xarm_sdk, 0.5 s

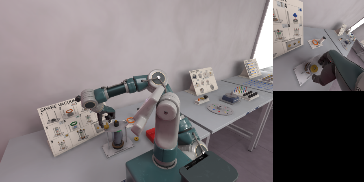R 459 71 201, -1 0 -100, 51 -86 -1, 28, tips 15 17 124, 15 76 125, 7 43 74, -10 40 66, -21 39 60. Base. Camera -204 253 657, 80 -47 -37, -51 -86 -2
arm.set_servo_cartesian([459.3, 70.8, 201.0, -179.7, 0.5, 30.8])
arm.set_gripper_position(244)
arm.move_thumb(14.9, 17.2, 124.4)
arm.move_index(14.8, 76.2, 125.3)
arm.move_middle(6.5, 43.4, 73.9)
arm.move_ring(-9.5, 40.2, 65.6)
arm.move_little(-21.0, 38.7, 59.8)
base.move(0.0, 0.0, 0.0)

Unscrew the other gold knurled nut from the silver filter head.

arm.set_servo_cartesian([460.1, 71.3, 179.3, -179.5, 0.0, 30.3])
arm.move_middle(6.5, 43.4, 74.0)
arm.move_ring(-9.6, 40.2, 65.6)
arm.move_little(-20.8, 38.6, 59.9)
base.move(0.1, -0.2, 0.0)
